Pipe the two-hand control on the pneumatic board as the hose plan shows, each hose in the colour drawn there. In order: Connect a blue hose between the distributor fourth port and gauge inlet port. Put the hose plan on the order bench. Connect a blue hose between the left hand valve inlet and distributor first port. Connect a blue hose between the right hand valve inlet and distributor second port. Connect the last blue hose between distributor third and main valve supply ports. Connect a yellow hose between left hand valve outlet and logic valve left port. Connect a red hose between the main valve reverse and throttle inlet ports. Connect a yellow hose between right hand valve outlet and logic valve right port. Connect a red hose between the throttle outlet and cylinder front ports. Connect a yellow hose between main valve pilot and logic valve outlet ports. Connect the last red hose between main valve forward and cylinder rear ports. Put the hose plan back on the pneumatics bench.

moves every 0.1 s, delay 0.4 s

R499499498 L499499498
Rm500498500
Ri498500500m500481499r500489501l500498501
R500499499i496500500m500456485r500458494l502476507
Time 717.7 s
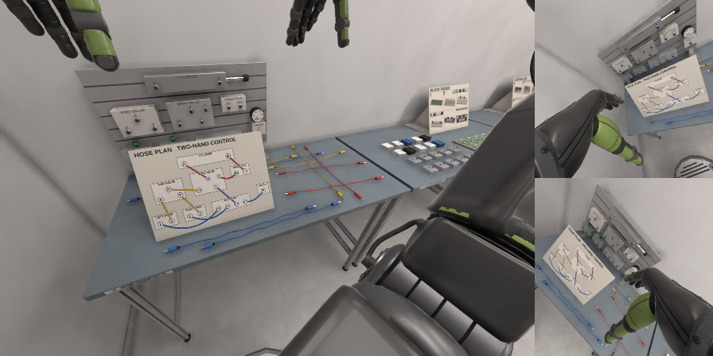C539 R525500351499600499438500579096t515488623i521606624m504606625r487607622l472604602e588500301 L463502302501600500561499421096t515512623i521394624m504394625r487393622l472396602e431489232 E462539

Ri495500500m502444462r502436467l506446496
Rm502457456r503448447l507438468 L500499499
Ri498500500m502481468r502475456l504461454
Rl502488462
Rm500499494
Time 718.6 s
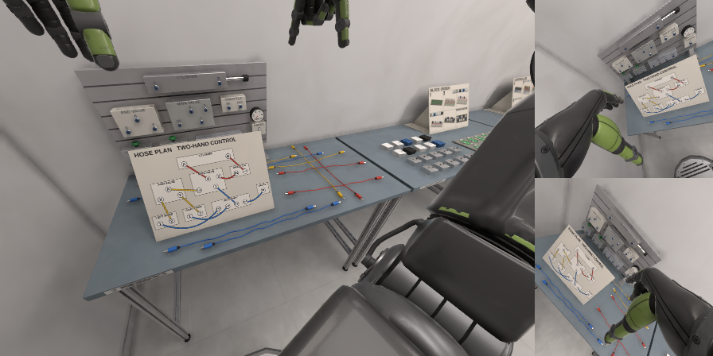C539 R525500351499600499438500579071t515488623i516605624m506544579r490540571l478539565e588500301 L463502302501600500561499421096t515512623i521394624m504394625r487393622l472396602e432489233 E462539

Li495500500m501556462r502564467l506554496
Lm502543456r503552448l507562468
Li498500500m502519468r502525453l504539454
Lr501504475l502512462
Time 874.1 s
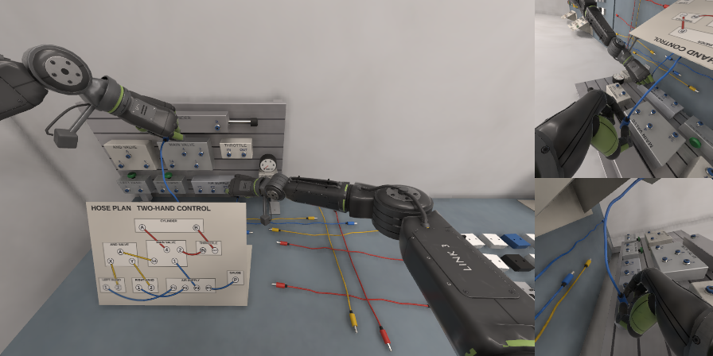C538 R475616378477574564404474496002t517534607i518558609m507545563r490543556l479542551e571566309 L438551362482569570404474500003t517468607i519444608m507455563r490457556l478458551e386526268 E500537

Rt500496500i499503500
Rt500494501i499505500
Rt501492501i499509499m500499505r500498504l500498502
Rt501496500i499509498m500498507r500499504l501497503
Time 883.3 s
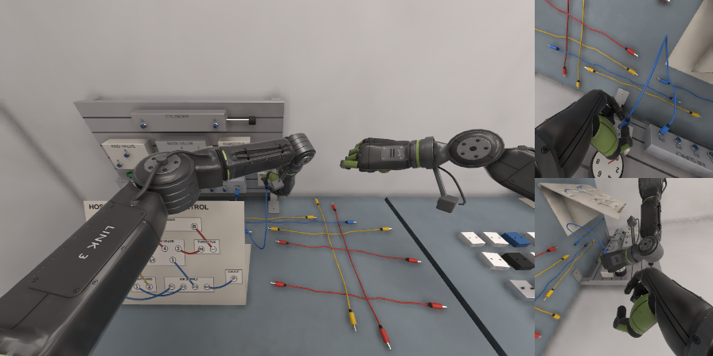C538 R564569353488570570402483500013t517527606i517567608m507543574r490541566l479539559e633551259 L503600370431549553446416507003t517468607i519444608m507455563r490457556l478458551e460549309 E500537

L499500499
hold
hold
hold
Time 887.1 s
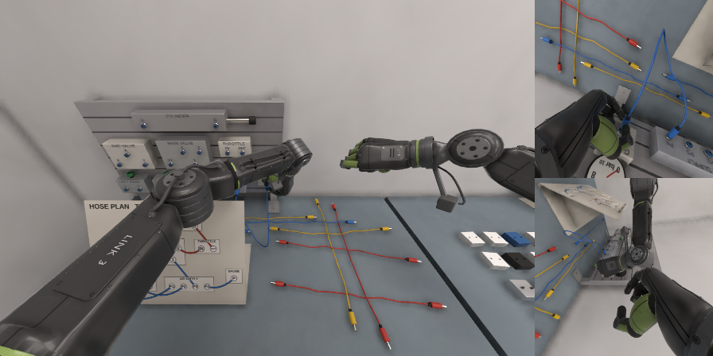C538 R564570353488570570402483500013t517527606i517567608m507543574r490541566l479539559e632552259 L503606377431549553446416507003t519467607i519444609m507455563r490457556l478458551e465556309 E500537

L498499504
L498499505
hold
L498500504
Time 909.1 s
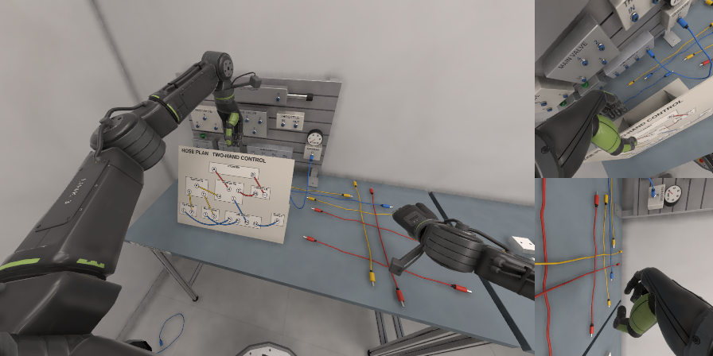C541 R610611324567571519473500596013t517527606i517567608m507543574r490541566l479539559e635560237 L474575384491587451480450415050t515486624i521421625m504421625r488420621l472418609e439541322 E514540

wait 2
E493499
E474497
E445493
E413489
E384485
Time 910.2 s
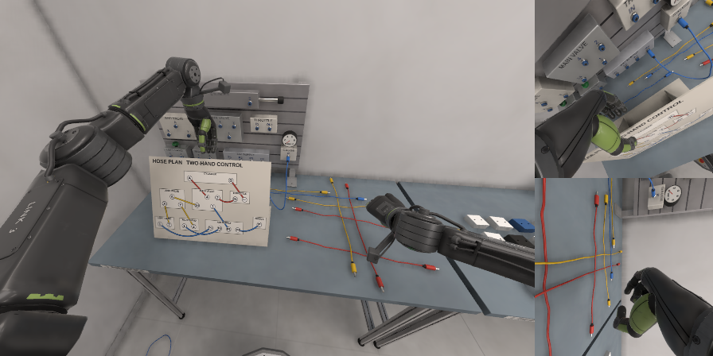C540 R596611337564571528460500592013t517527606i517567608m507543574r490541566l479539559e633561254 L454575379497587451492451413050t515486624i521421625m504421625r488420621l472418609e428541313 E507539

E351480
E370483
E396486
E428491
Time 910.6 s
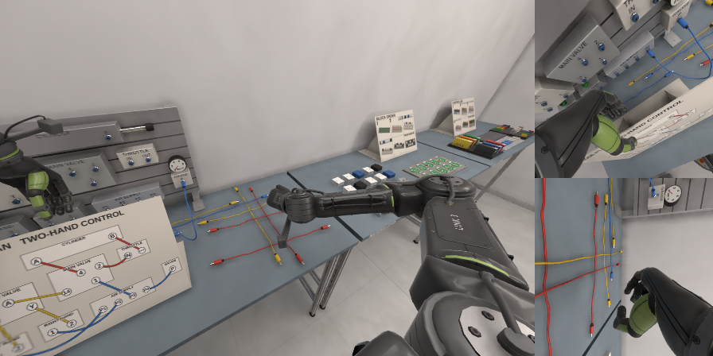C535 R507613370532571562411500546013t517527606i517567608m507543574r490541566l479539559e588563328 L370577312529587460548451428050t515486624i521421625m504421625r488420621l472418609e391543245 E467534

hold
hold
hold
hold
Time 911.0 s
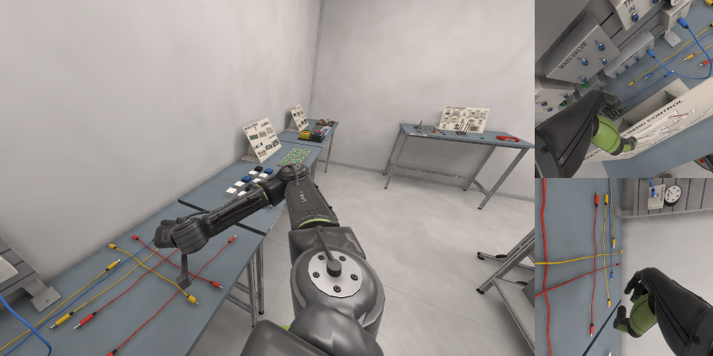C530 R426615346492571570401500489013t517527606i517567608m507543574r490541566l479539559e517565357 L345579222546587483580451467050t515486624i521421625m504421625r488420621l472418609e400545178 E434530

hold
hold
hold
E504500
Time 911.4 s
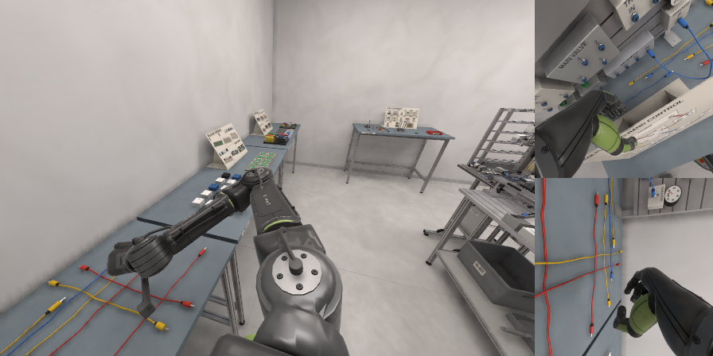C529 R411616334483571568403500475013t517527606i517567608m507543574r490541566l479539559e499565357 L347579200548587489584451478050t515486624i521421625m504421625r488420621l472418609e408545164 E426529

E521502
E549505
E582510
E613513
E636516
E650517
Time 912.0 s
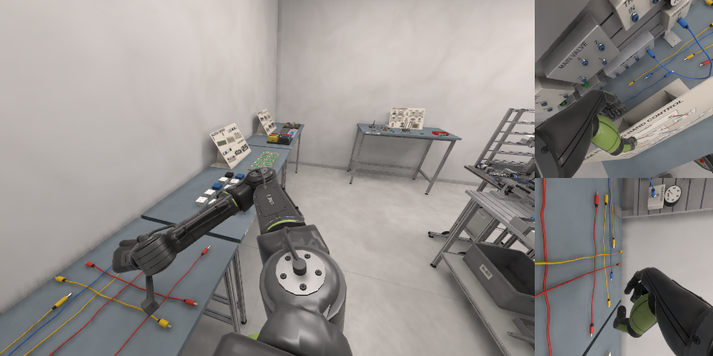C529 R415616338485571569402500479013t517527606i517567608m507543574r490541566l479539559e504565357 L346579207548587487583451475050t515486624i521421625m504421625r488420621l472418609e405545168 E428529

E653518
E645517
E627515
E600511
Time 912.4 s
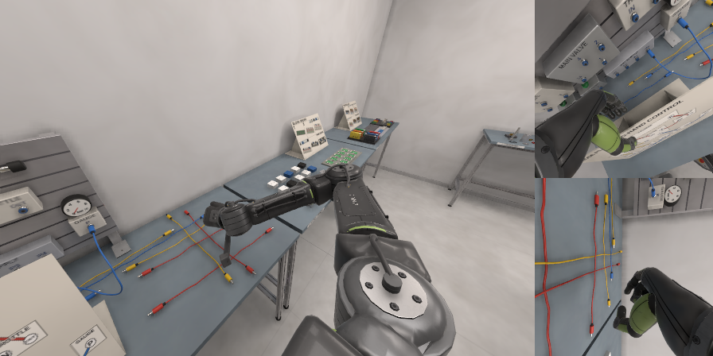C533 R477614367519571568404500527013t517527606i517567608m507543574r490541566l479539559e565564343 L355578282537587467562451439050t515486624i521421625m504421625r488420621l472418609e390544220 E455532

E565507
hold
hold
hold
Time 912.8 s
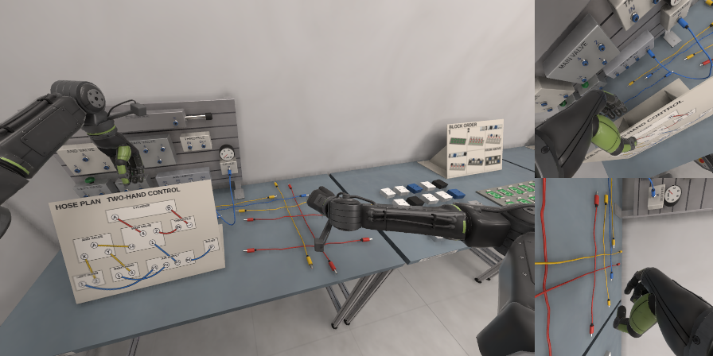C536 R554613361551571548432500573013t517527606i517567608m507543574r490541566l479539559e617562295 L406576353514587452521451416050t515486624i521421625m504421625r488420621l472418609e404542282 E487536

hold
hold
hold
Lt500499500m500501500r499501500l500501500
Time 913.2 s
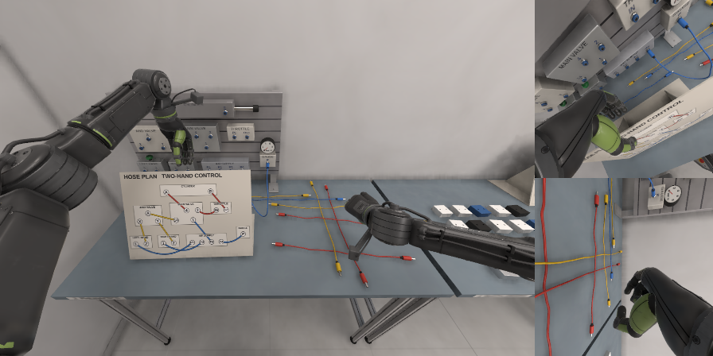C538 R583612346561571535450500586013t517527606i517567608m507543574r490541566l479539559e629562268 L436576372503587451502451413050t515486624i521421625m504421625r488420621l472418609e418542303 E500537

L500500498
L500502497
L499504496t500499500i500502500m500501500r500502500l500501500
L499505496t500496500
L500504495t500499500i500501500
L500504495
L500504495
L500504496
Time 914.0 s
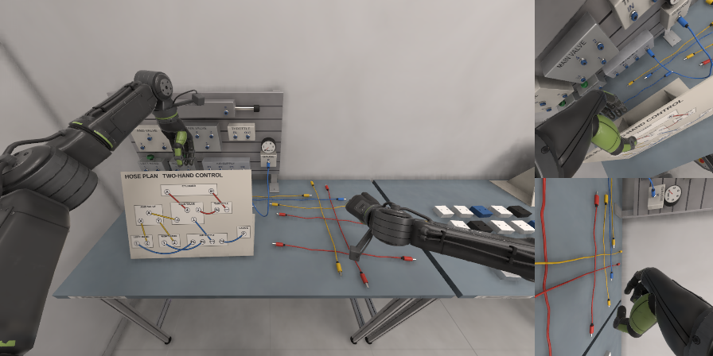C538 R583612346561571535450500587013t517527606i517567608m507543574r490541566l479539559e629562268 L437576371503587451502451413049t515485624i521421625m504422625r487420621l472419609e417543303 E500537

L500504496t500499500i500501500r500502500l500502500
L500504496t500493499i500504500m500502500
L499504496500499500500t500498500i500501500m500501500r500501500
L499504496i500501500m500501500e497500498
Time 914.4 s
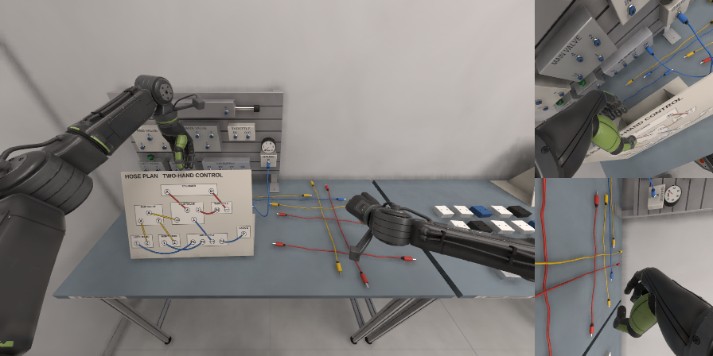C538 R583612346561571535450500587013t517527606i517567608m507543574r490541566l479539559e629562268 L437579370503587451502451413046t515484624i521422625m504422625r487422621l472420609e415544302 E500537

L499504496t500503500
L500504496t500502500
L500504495t500499500i500501500m500502500r500501500l501501500
L499504496t500496500i500502500m500501500
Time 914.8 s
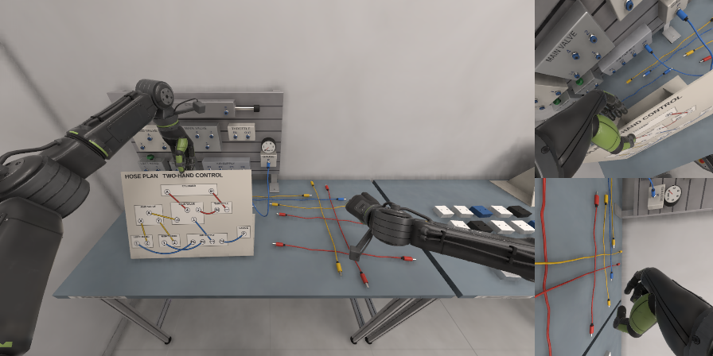C538 R583612346561571535450500587013t517527606i517567608m507543574r490541566l479539559e629562268 L437581369503587451502451413040t515480624i521425625m504423625r487424621l472421609e413546301 E500537

L499504496t500499500i500501500
L500504496
L500504496
L500504495
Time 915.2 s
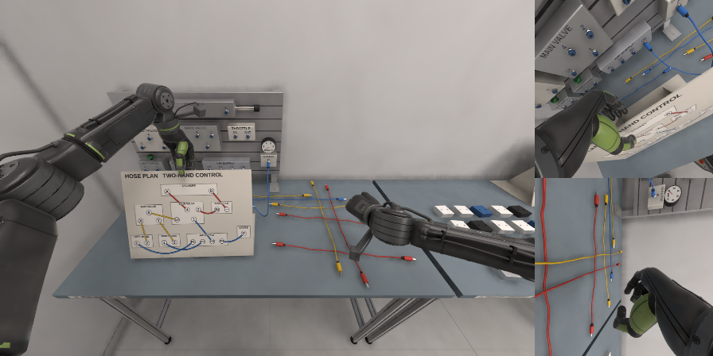C538 R583612346561571535450500587013t517527606i517567608m507543574r490541566l479539559e629561268 L437583368503587451503451413043t515482624i521424625m504424625r487423621l472422609e411546300 E500537

L500504495m500501500r500501500l500501500
L500504496
L500503497
hold
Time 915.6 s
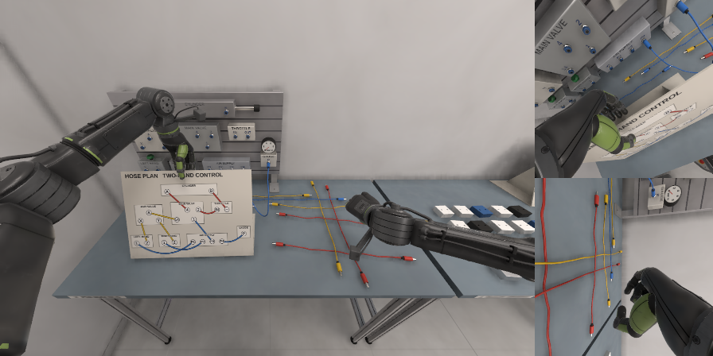C538 R583612346561571535450500587013t517527606i517567608m507543574r490541566l479539559e629561268 L437585367503587451502451413041t515481624i521426625m504425625r487424622l473422609e409548299 E500537

L500500498
hold
hold
L499499499t500496500i500505500m500505500r500505500l500505500
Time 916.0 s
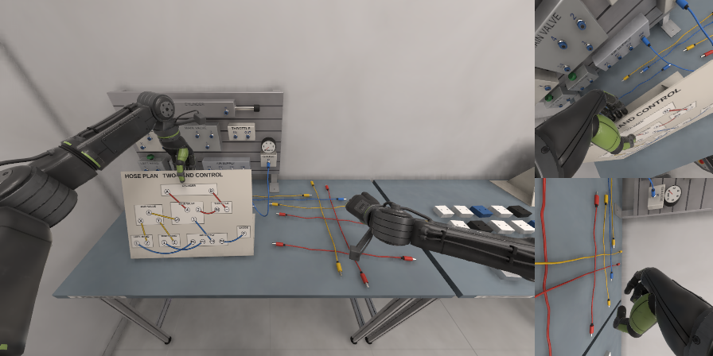C538 R583612346561571535450500587013t517527606i517567608m507543574r490541566l479539559e629561268 L437587365503587451503451413040t515481624i521426625m504425625r487425622l473423609e408549299 E500537

hold
Lt500496500i500505500r500505500l500505500
Lt500496500i500505500m500505500r500505500l500505500
Lt500496500i500505500r500505500l500505500
Lt500496500i500505500m500505500r500505500l500505500
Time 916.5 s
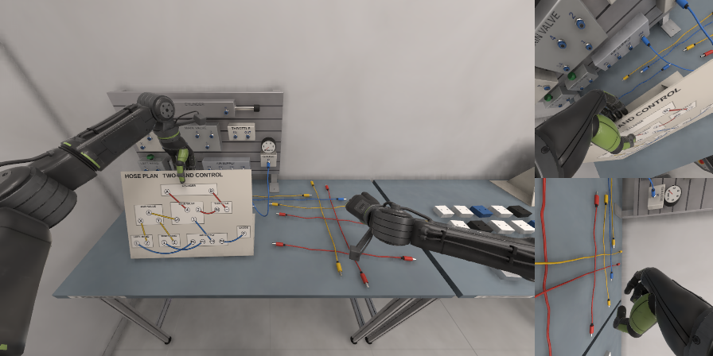C538 R583612346561571535450500587013t517527606i517567608m507543574r490541566l479539559e629561268 L437588365503587451503450413037t515480624i521428625m504428625r487427622l473426609e408549298 E500537

Lt500496500i500505500m500505500r500505500l500505500
Lt500496500i500505500m500505500r500505500l500505500
Lt500496500i500505500m500505500r500505500l500505500
Lt500496500i500506500m500505500r500505500l500505500
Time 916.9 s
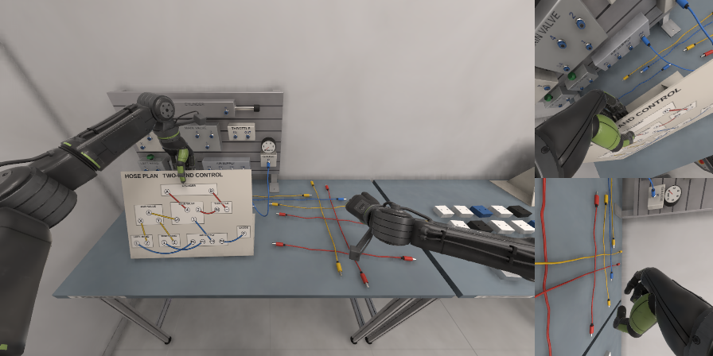C538 R583612346561571535450500587013t517527606i517567608m507543574r490541566l479539559e629561268 L437588365503587451503451413026t515475624i521434625m504434625r487434622l473432609e408549298 E500537

Lt500496500i500506500m500505500r500505500l500505500
Lt500495500i500506500m500505500r500505500l500505500
Lt500495500i500506500m500505500r500505500l500505500
Lt500495500i500505500m500505500r500505500l500505500
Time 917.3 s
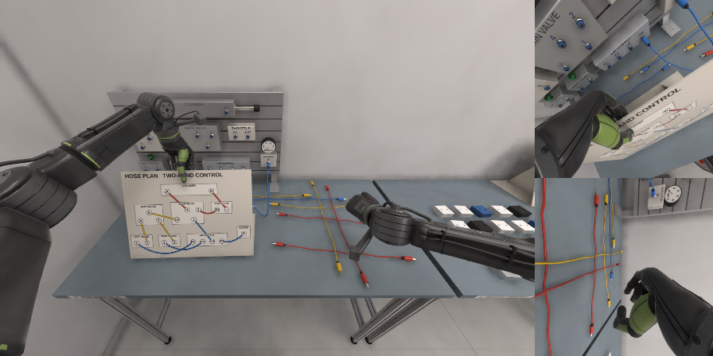C538 R583612346561571535450500587013t517527606i517567608m507543574r490541566l479539559e629561268 L437588365503587451503451413015t515470624i521440626m504439625r487440622l472438609e408549298 E500537

Lt500495500m500505500r500504500
Lt500495500i500502499
Lt500497499i500505498m500501499r500506500l500505500
Lt501484494i499510496m500503498r501503499
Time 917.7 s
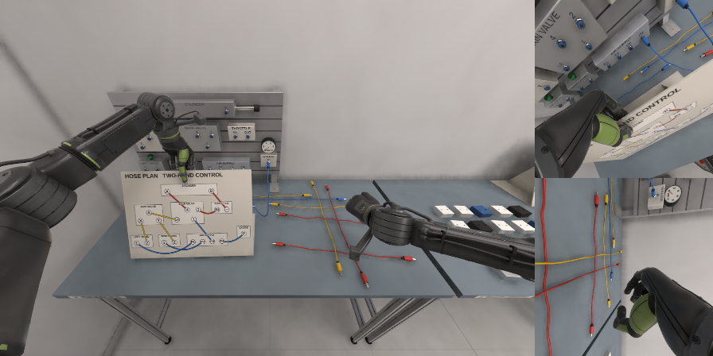C538 R583612346561571535450500587013t517527606i517567608m507543574r490541566l479539559e629561268 L437588365503587451503451413004t515465624i521447626m504446625r487446622l472444609e408549298 E500537

Lt503472487i498515494m500506496r501505498
Lt504465482i498516492m500507496r501505497
Lr501504498l502502499
Lt505466483i501518491m501508496
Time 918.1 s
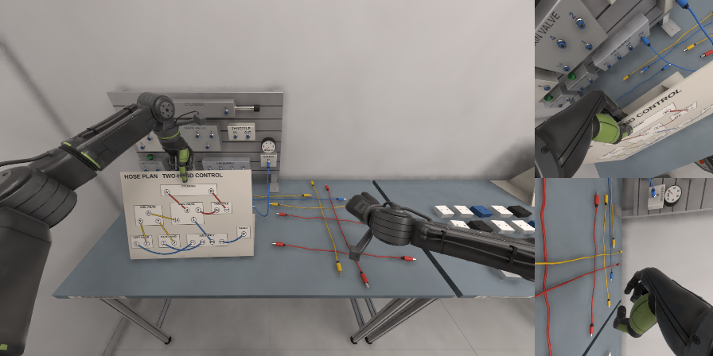C538 R583612346561571535450500587013t517527606i517567608m507543574r490541566l479539559e629561268 L437588365503587451502450413000t515464625i521450625m504449625r487450623l472449609e408549298 E500537

Li498519491r501505498
L500498499t504468484r501504498l501501500
L501498499
hold
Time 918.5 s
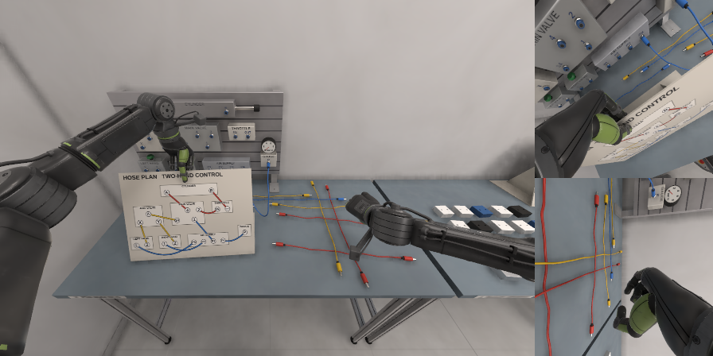C538 R583612346561571535450500587013t517527606i517567608m507543574r490541566l479539559e629561268 L437588365503587451502450413000t515462624i521450626m504450624r487450622l472450609e408549298 E500537

hold
L500496495502500501500
L500494490504500501500
L499492486505500500500
L499490483506500500500
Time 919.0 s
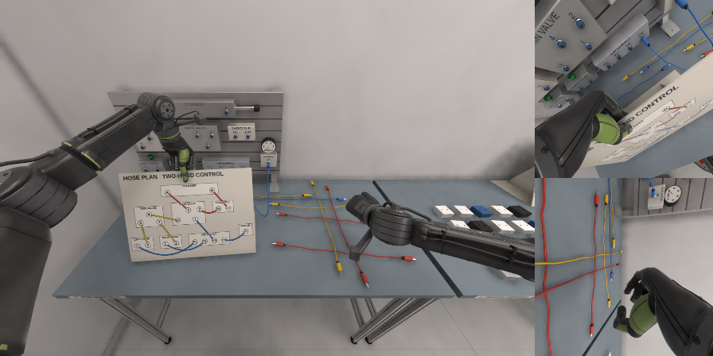C538 R583612346561571535450500587013t517527606i517567608m507543574r490541566l479539559e629561268 L437588365503587451502450413000t516462624i522450626m504450624r488450622l472451609e408549298 E500537

L500489480507500501500
L500489479508500501500
L501489479508500500500
L501490479508500500500l500501499
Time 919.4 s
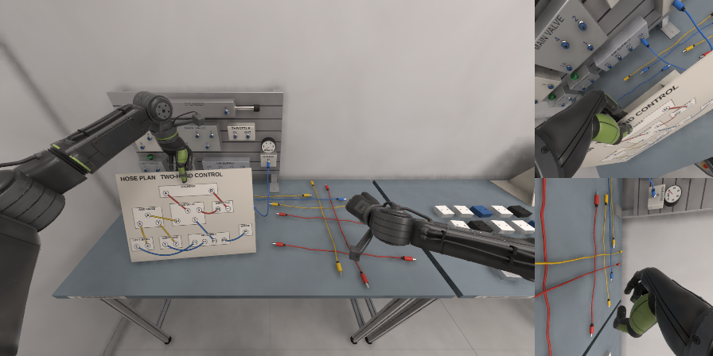C538 R583612346561571535450500587013t517527606i517567608m507543574r490541566l479539559e629561268 L437586362503589455502455411000t516462624i522450626m504450624r488450622l472451610e403549295 E500537

L501490479508500500500e484497483
L501490479507500500500
L501489479507500500500
L501488480506500500500
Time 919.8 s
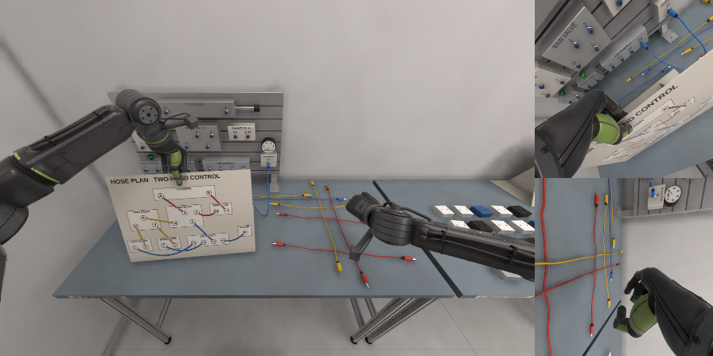C538 R583612346561571535450500587013t517527606i517567608m507543574r490541566l479539559e629561268 L437582355502594466503466406000t516462624i522450626m504450624r488450622l473451609e394550288 E500537

L500487481505500500500
L500486482504500500500
L500484484
L500481486
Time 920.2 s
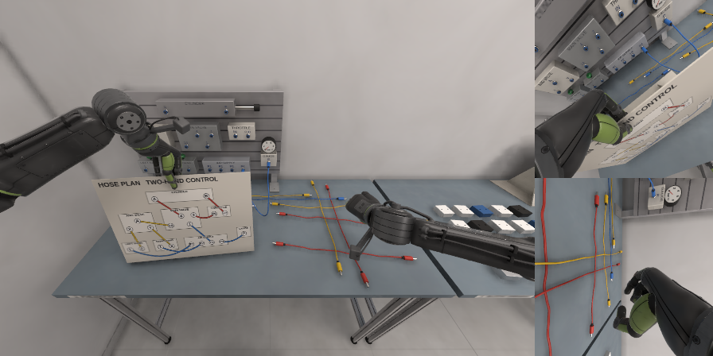C538 R583611346561571535450500587013t517527606i517567608m507543574r490541566l479539559e629561268 L438579348502597476503476403000t516462624i522449626m504450624r488451621l472452609e387548281 E500537

L500480488500500500500
L500481488
L501482488
L501483489
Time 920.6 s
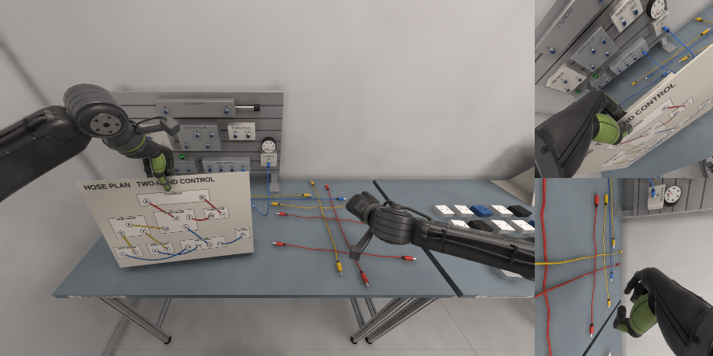C538 R583611346561571535450500587013t517527606i517567608m507543574r490541566l479539559e629561268 L438573340501599483503483401000t516461624i522449626m504450624r488451621l472452609e384548276 E500537

L500488491
L500491494
hold
hold
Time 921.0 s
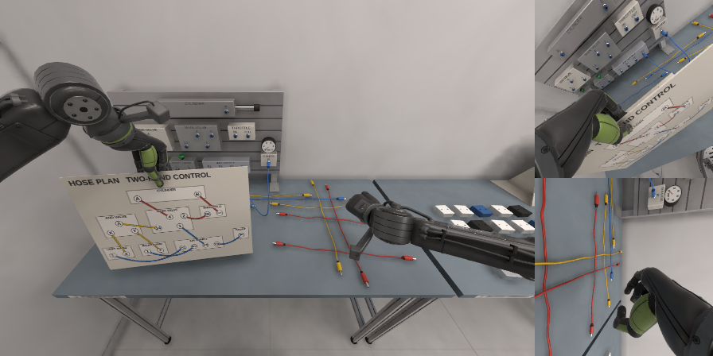C538 R583612346561571535450500587013t517527606i517567608m507543574r490541566l479539559e629561268 L438566335502599483503483401000t516461624i522449626m504450624r488451621l472452609e384545275 E500537

hold
hold
hold
L501499498
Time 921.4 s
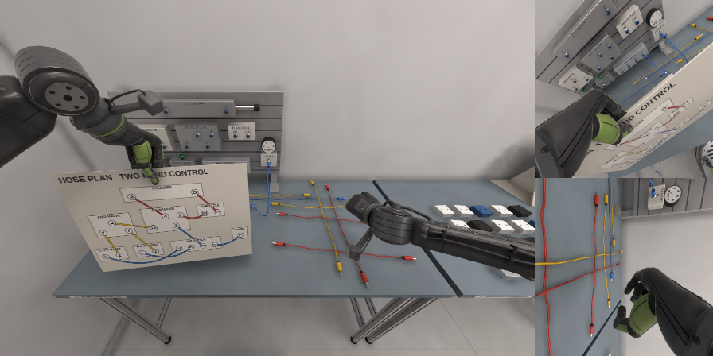C538 R583611347561571535450500587013t517527606i517567608m507543574r490541566l479539559e629561268 L438562333501599483503483401000t516461624i522449626m504450624r488451621l472452609e384544275 E500537

hold
hold
hold
B500499500
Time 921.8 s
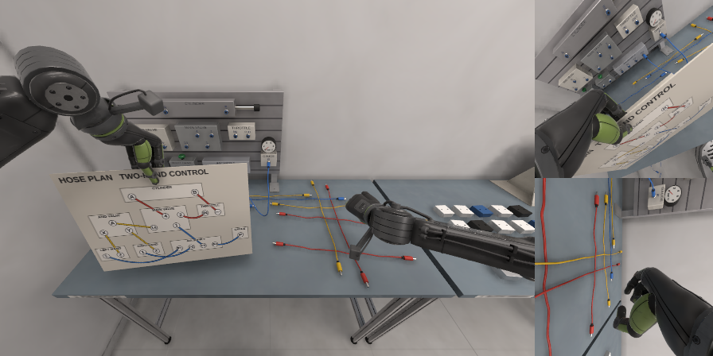C538 R583612346561571535450500587013t517527606i517567608m507543574r490541566l479539559e629561268 L438562333501599483503483401000t516461624i522449626m504450624r488451621l472452609e384544275 E500537

B500496500
B500490500
R502499499 B499485500
B499480500
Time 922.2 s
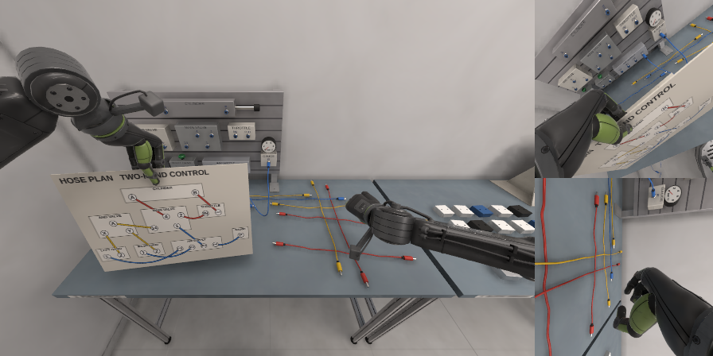C538 R583612346561571535450500587013t517527606i517567608m507543574r490541566l479539559e629561268 L438563333501599483503483401000t516461624i522449626m504450624r488451621l472452609e384544275 E500537

Li497521490r500502499 B499475500
B499470500
B499466500
B499462500
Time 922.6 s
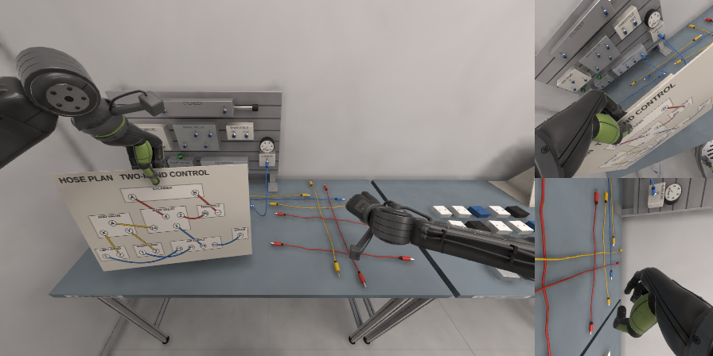C538 R583611346561571535450500587013t517527606i517567608m507543574r490541566l479539559e631561268 L439563333502599483503483401000t516461624i522449626m504450624r488451621l472452609e386544275 E500537

B498457500
B498453500
B498449500
B498446500
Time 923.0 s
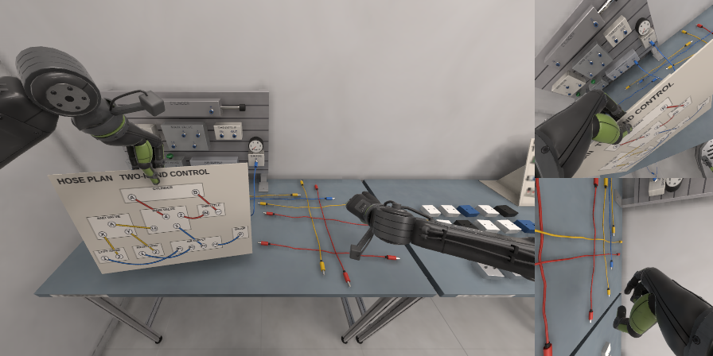C538 R583611347561571535450500587013t517527606i517567608m507543574r490541566l479539559e630561268 L439563333502599483503483401000t516461624i521449626m504450624r488451621l472452609e384544275 E500537

B498443500
B498440500
B498438500
B498436500
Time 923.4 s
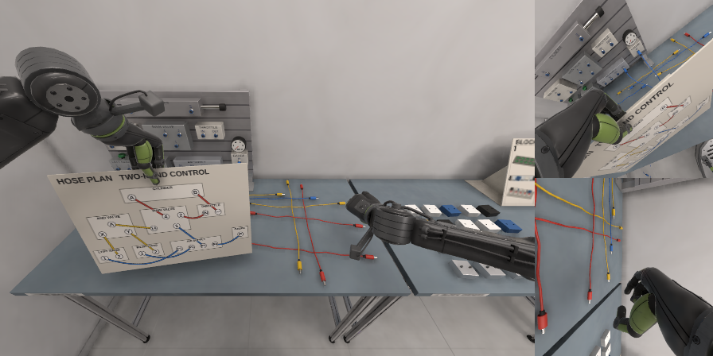C538 R583611346561571535450500587013t517527606i517567608m507543574r490541566l479539559e630561268 L439563333502599483503483401000t516461624i521449626m504450624r488451621l472452609e384544275 E500537

B498434500
B497432501
B497432501
B498432500
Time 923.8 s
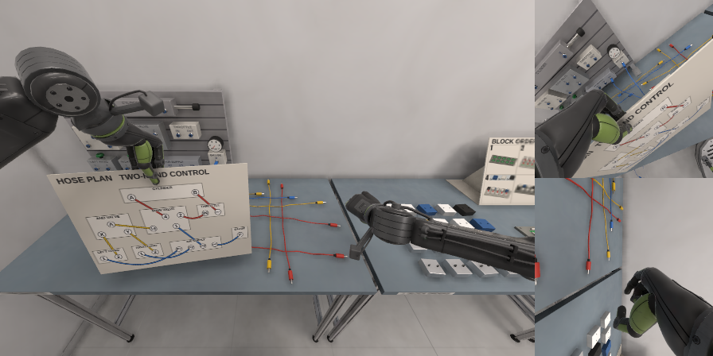C538 R583611347561571535450500587013t517527606i517567608m507543574r490541566l479539559e633561268 L438563333502599483503483401000t516461624i521449626m504450624r488451621l472452609e387544274 E500537

B498431500
B497431500
Lt502469484r500501500 B497432500
B498433500
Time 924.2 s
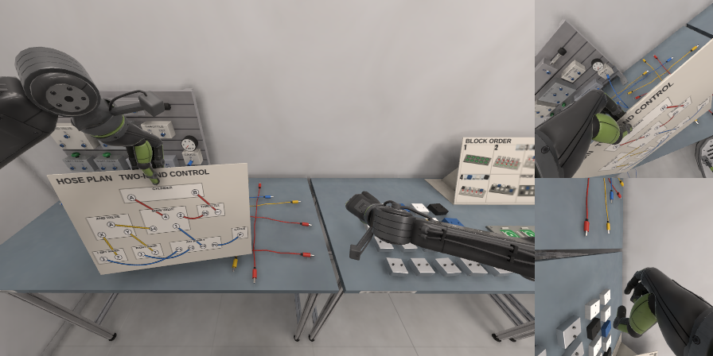C538 R583611346561571535450500587013t517527606i517567608m507543574r490541566l479539559e629561268 L438563333501599483503483401000t516461624i521449626m504450624r488451621l472452609e384544274 E500537

L499498498 B498433500
B497436500
B497438500
Lm500509495r500503499 B498441500
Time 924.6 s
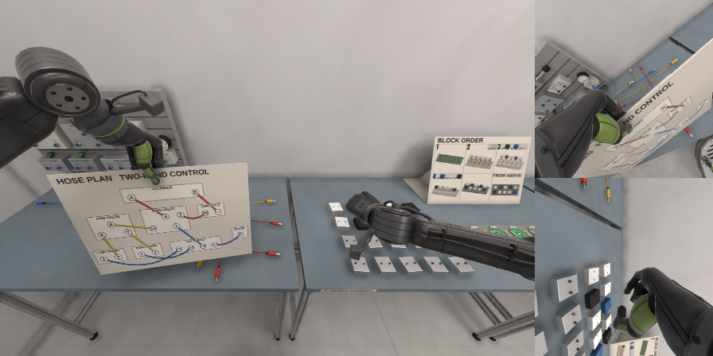C538 R583612346561571535450500587013t517527606i517567608m507543574r490541566l479539559e633561268 L438563333501599483503483402000t516461624i521449626m504450624r488451621l472452609e387544274 E500537

B498443500
B498446500
B499450500
B499453500
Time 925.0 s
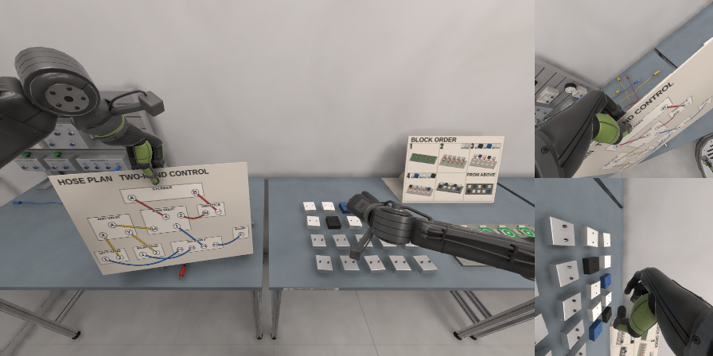C538 R583612347561571535450500587013t517527606i517567608m507543574r490541566l479539559e629561268 L438563333501599483503483401000t516461624i521449626m504450624r488451622l472452609e383544274 E500537

B498457500
B498461500
B499466500
B499470501
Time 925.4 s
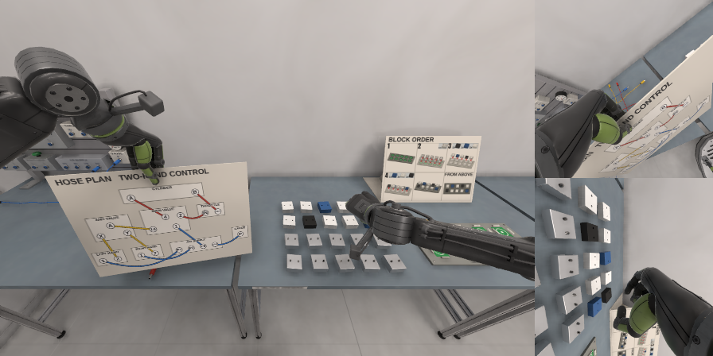C538 R583612347561571535450500587013t517527606i517567608m507543574r490541566l479539559e629561268 L438563333501599483503483401000t516461624i521449626m502450624r487452622l472452609e383544275 E500537

B499475500
Lt501469485m503509495 B499480500
B500485500
B500490500
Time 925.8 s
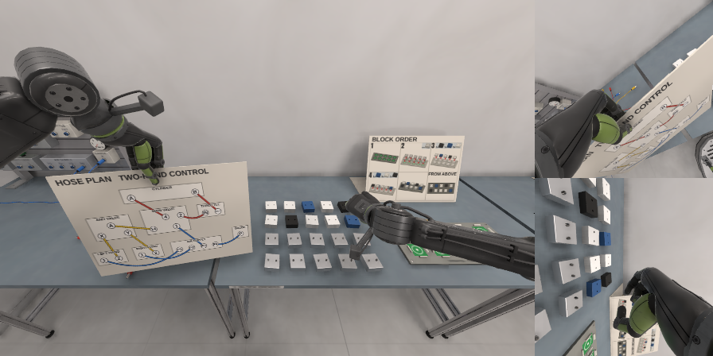C538 R583612347561571535450500587013t517527606i517567608m507543574r490541566l479539559e628561268 L438562333501599483503483401000t516461624i521449626m502450624r487452622l472452609e383544275 E500537

Lt501469484m499507496
B502496500
B507490500
B515481500
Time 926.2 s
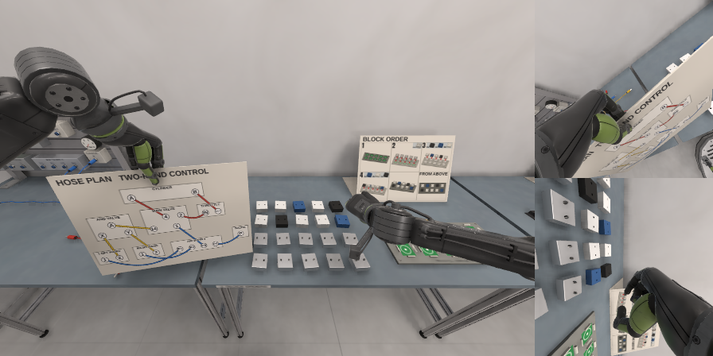C538 R583612347561571535450500587013t517527606i517567608m507543574r490541566l479539559e628561268 L438563333501599483503483401000t516461624i521449626m506450624r487452622l472452609e383544274 E500537

B522471500
B528463500
B533456500
B536452500
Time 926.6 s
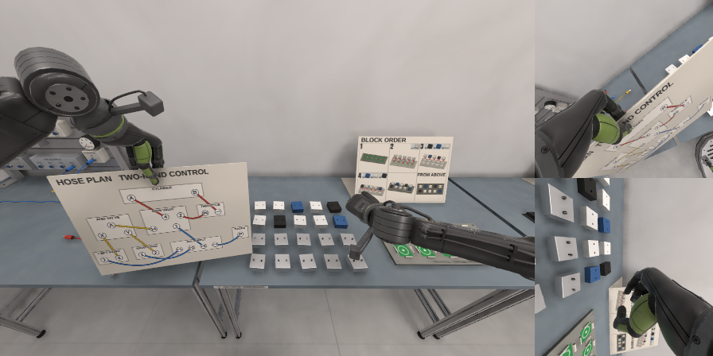C538 R583611347561571535450500587013t517527606i517567608m507543574r490541566l479539559e631561269 L438563333502599483503483401000t516461624i521449626m505450624r487452622l472452609e385544276 E500537

B539449500
B540447500
B540447500
B538449500
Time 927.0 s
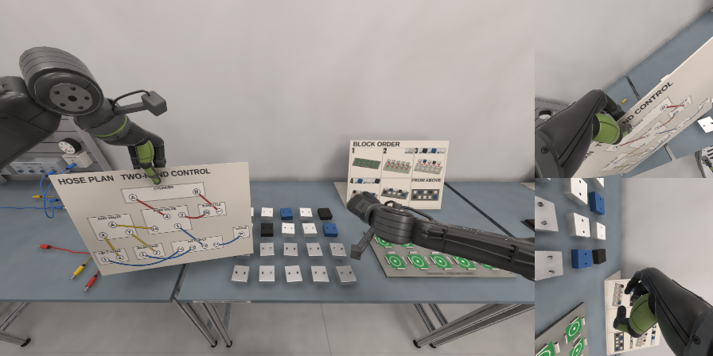C538 R584612347561571535450500587013t517527606i517567608m507543574r490541566l479539559e630561268 L439563333501599483503483401000t516461624i521449626m505450624r487452622l472452609e385544276 E500537

B535453500
B532458500
B527465500
B521473499
